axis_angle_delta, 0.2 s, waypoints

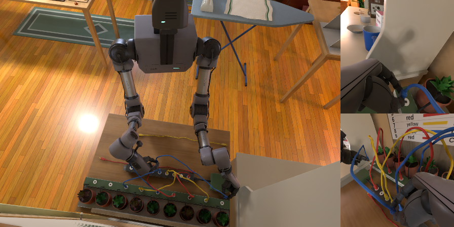R 525 -82 145, -32 61 -73, 94 25 -21, 0, tips 8 39 123, 21 55 126, 5 45 62, -12 43 56, -28 40 51. L 706 256 100, 59 -35 -73, -29 -93 21, 0, tips 15 -37 124, 21 -57 125, 5 -45 63, -12 -43 55, -28 -40 51. Base. Camera 799 -66 1158, -48 7 -87, 9 100 3

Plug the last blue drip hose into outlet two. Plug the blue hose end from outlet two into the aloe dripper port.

right position: 0.0 0.0 0.0; rotation: -0.58 -0.79 -0.20 0.3; gripper: 0.1; thumb: 0.9 2.2 -0.9; index: -0.2 -2.3 -1.2; middle: 0.0 -0.1 0.1; ring: 0.0 0.0 0.0; little: 0.0 0.0 0.0
left position: 0.9 -0.3 -0.5; rotation: 0.12 0.89 -0.44 0.4; thumb: 0.6 -2.1 -0.9; index: -0.1 1.9 -0.9; middle: 0.0 0.1 0.1; ring: 0.0 0.0 0.0; little: 0.0 0.1 0.1
base: -0.1 0.0 0.0
